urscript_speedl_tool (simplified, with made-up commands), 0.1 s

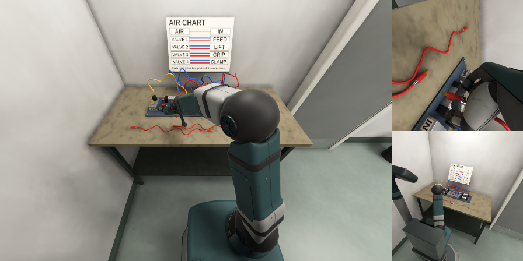R -118 515 592, 26 71 65, -97 17 20, 0, tips 18 36 105, 19 58 108, 6 45 63. Base. Head 0 49. Camera 1473, 0 75 66, 100 0 0

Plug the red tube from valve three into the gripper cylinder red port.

speedl(in_tool([-0.134, 0.178, 0.071, -0.13, -0.15, 0.20]), a=5)
rq_move(255)
set_thumb([0.000, 0.000, 0.000])
set_index([0.000, 0.000, 0.000])
set_middle([0.000, 0.000, 0.000])
set_base([0.000, 0.000, 0.00])
set_head([0.00, 0.00])
